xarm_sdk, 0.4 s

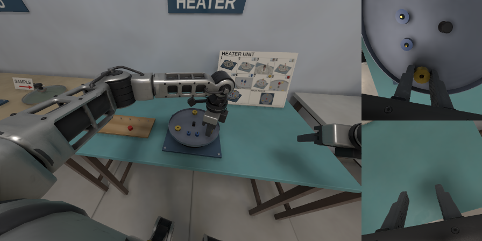R 450 -299 955, 57 4 -82, 6 -100 0, 45. L 469 5 879, 0 0 -100, 98 -18 0, 26. Base. Head 17 44. Camera 119 24 1257, 69 21 -70, 29 -96 0
right.set_servo_cartesian([450.2, -299.5, 955.3, -179.9, -34.9, 3.7])
right.set_gripper_position(351)
left.set_servo_cartesian([468.8, 4.5, 878.9, 179.9, 0.1, 79.8])
left.set_gripper_position(197)
base.move(0.0, 0.0, 0.0)
head.move(16.8, 44.1)

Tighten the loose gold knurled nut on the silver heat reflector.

right.set_servo_cartesian([450.2, -299.5, 955.0, -179.9, -34.9, 3.7])
right.set_gripper_position(354)
left.set_servo_cartesian([467.9, 4.2, 878.9, 179.9, 0.1, 73.9])
left.set_gripper_position(106)
base.move(0.1, 0.0, 0.0)
